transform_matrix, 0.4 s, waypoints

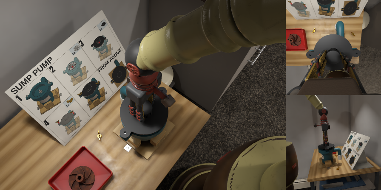R 459 154 209, 0 0 -100, 26 -97 0, 50. Camera 208 336 942, 36 -25 -90, -59 -81 -1
matrix: 0.966 0.257 -0.003 0.459 0.257 -0.966 0.001 0.154 -0.003 -0.002 -1.000 0.209; gripper: 0.050

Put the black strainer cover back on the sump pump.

matrix: 0.966 0.257 -0.003 0.459 0.257 -0.966 0.001 0.154 -0.003 -0.001 -1.000 0.203; gripper: 0.036
